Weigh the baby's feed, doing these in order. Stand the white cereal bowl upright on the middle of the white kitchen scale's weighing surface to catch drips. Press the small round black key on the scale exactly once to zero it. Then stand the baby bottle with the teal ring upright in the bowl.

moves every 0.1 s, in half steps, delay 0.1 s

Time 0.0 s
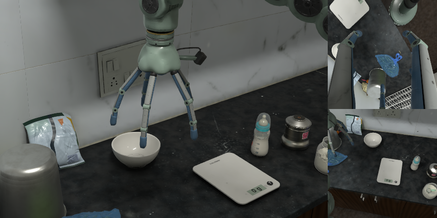C527 R501641510500600500420500440182t500400692i595469692m559581692r441581692l405469692e541546483

hold
R502504506500502500500t500506500i494502500m497495500r503495500l506502500
R500512515501506502500t500512500i489504500m493491500r507491500l511504500
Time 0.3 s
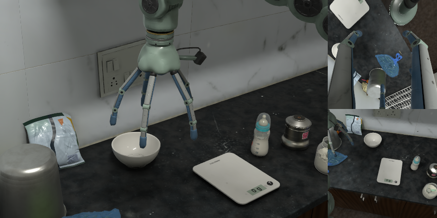C527 R501641510500600500420500440182t500400692i595469692m559581692r441581692l405469692e541546483

R503522529501514502500t500511500i489503500m493491500r507491500l511503500
R504532541501520504500t500508500i490503500m494491500r506491500l510503500
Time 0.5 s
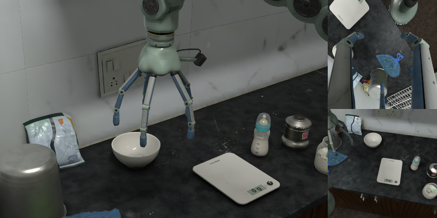C527 R501644513499600500417499444165t500411692i584473692m552572692r448572692l416473692e542547485

R505544557502526506500t500505500i490503500m494491500r506491500l510503500
R506552572504530505500t500505500i490503500m494491500r506491500l510503500
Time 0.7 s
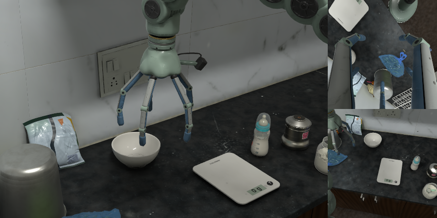C527 R501648519497600501413498452154t500415692i578475692m548566692r452566692l422475692e542550489

R503558577504534507500t500506500i490503500m494491500r506491500l510503500
R500560573504536507500t500508500i490503500m494491500r506491500l510503500
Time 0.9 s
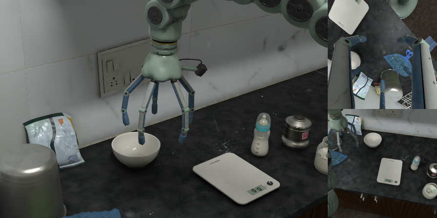C527 R502654527496600502407497463142t500419692i572477692m544561692r456561692l428477692e542556495

R502560573505536509500t500508500i490503500m494491500r506491500l510503500
R500562573505536509500t500509500i489503500m493491500r507491500l511503500
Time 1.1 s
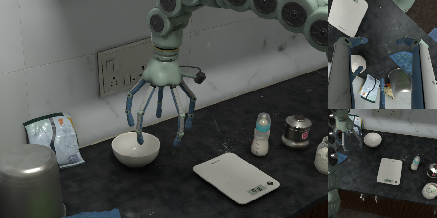C527 R502659533495600503404496472132t500423692i567478692m541556692r459556692l433478692e543558498

R501562575505536509500t500509500i490503500m494492500r506492500l510503500
R503564575504536507500t500509500i496501500m497496500r503496500l504501500
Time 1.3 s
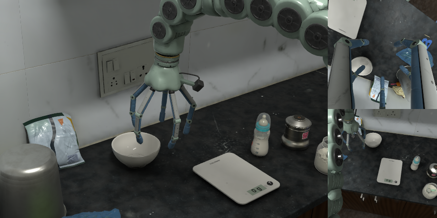C527 R502667543493600505401493488115t500431692i558481692m536549692r464549692l442481692e543568507

R504564578507536508500t500509500i497501500m498498500r502498500l503501500
R503566577507536508500t500498500i498501500m499498500r501498500l502501500
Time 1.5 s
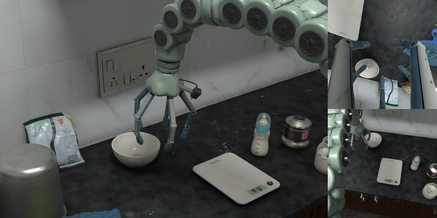C527 R503674551492599508400492501109t500437692i557482692m535548692r465548692l443482692e544575512

R502562566505534509500t500508499i482506498m489485498r511485498l518506498
R501558556505530509500t500502500i499500500m500500499r500500499l501500500
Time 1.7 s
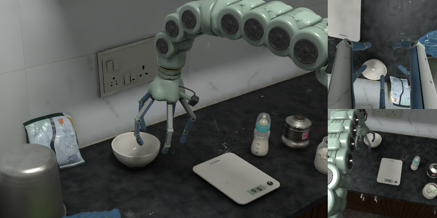C527 R503681559491599510402489514101t500437692i551483691m531543691r469543691l449483691e545583516

R502554539504520505500t500508500i497501500m498498500r502498500l503501500
R498546526505510503500t500501500i509497501m506508501r494508501l491497501
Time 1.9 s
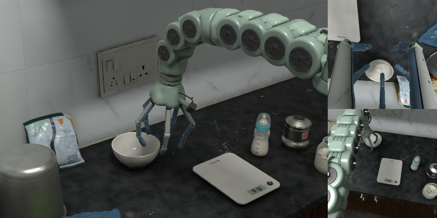C527 R504686563490599511403488522098t500441692i550484692m531543691r469543691l450484692e545590519

R497540516
R496528508
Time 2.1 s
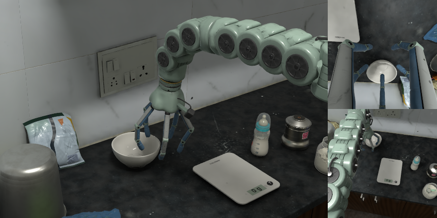C527 R504690565490599512404488523100t500443691i552483692m533545692r467545692l448483692e545593519

R497514503
R498506501501500502500
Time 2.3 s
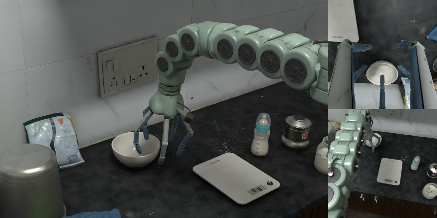C527 R503693565490599513404487523104t500442691i555482692m534547692r466547692l445482692e544596520

hold
hold
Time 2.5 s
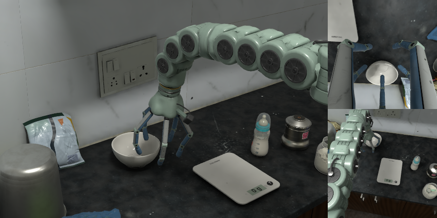C527 R503693565489599513404487523104t500442691i555482692m534547692r466547692l445482692e545596520

R500502500
R500512500
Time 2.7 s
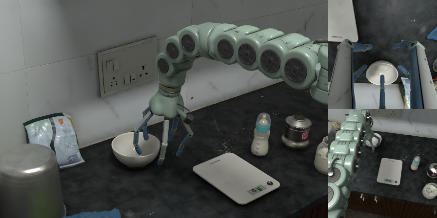C527 R503693565489599513404487523104t500442691i555482692m534547692r466547692l445482692e545596520

R500526500
R500544500
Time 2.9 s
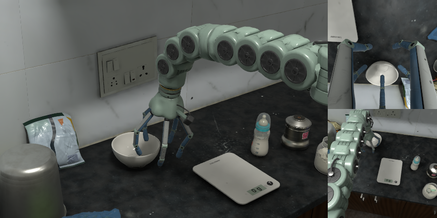C527 R503695566489599513404487523104t500442691i555482692m534547692r466547692l445482692e544598520

R501558502
R503560501
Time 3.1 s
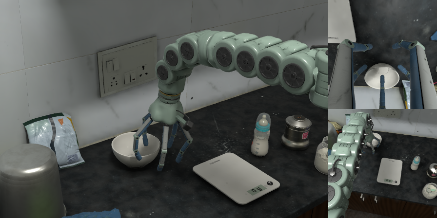C527 R503701566490599512404487523104t500442691i555482692m534547692r466547692l445482692e544604521

R507552496
R514532485
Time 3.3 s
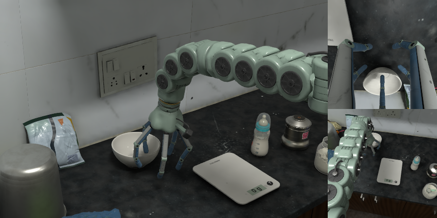C527 R504707565490599512404487523104t500442691i555482692m534547692r466547692l445482692e544609521

R523510474
R529500466
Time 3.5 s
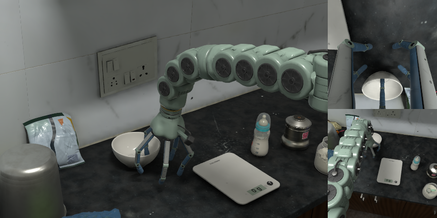C527 R506709563489599513404486523106t500442691i555482692m534547692r464550692l445482692e545604520

R531498465
R529500466r502497500
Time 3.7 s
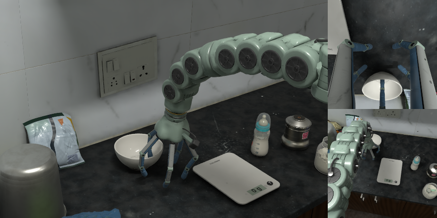C527 R509709559489598513404486523106t500442691i555482692m534547692r464550692l445482692e546599518

R528500468r503496500
R530502468
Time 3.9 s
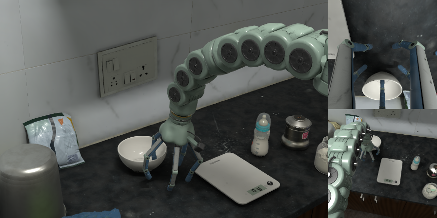C527 R512709556489598513404486523106t500442691i555482692m534547692r464550692l445482692e547595517

R530500468r503495500
R526500471
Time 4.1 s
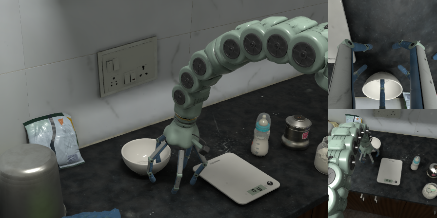C527 R515709552489598513404486523105t500442691i555482692m534547692r464549692l445482692e548593515

R517498480r504495500
R509500489
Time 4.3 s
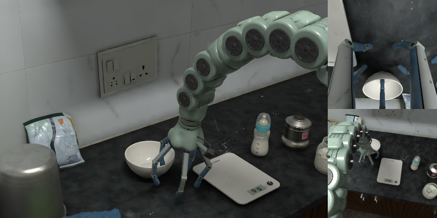C527 R517709550489598513404486523104t500442691i555482692m534547692r465548692l445482692e548591514

Rr503496499
Rr503496499
